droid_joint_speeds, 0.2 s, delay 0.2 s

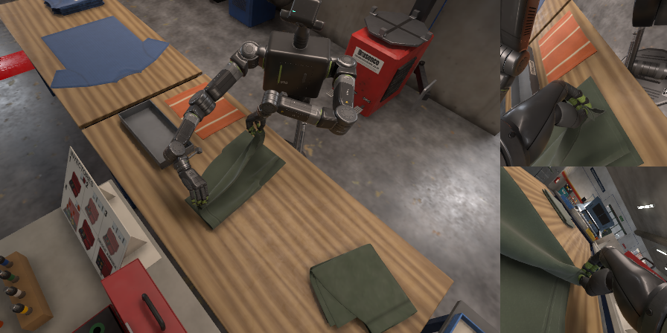R joints 69 34 -40 41 108 -55 -82, 723 -300 73, 46 23 -86, 46 76 45, 0, tips 16 46 121, 17 62 126, 3 58 126, -12 54 122, -28 55 109. L joints 91 1 -80 94 97 -83 -34, 342 -119 119, 17 23 -96, 56 78 28, 0, tips 13 -48 121, 25 -55 125, 3 -59 126, -13 -51 122, -28 -52 110. Torso joints 231. Base. Camera 1260 -80 1095, -59 -4 -81, -15 99 6

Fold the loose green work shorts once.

[0.20, -0.18, -0.10, -0.19, -0.15, 0.01, 0.14, 1.00, 0.000, 0.000, 0.000, 0.000, 0.000, 0.000, 0.000, 0.000, 0.000, 0.000, 0.000, 0.000, 0.000, 0.000, 0.000, 0.06, 0.29, 0.24, -0.07, 0.23, -0.20, -0.29, 1.00, 0.000, 0.000, 0.000, 0.000, 0.000, 0.000, 0.000, 0.000, 0.000, 0.000, 0.000, 0.000, 0.000, 0.000, 0.000, 0.000, 0.000, 0.000, 0.00]
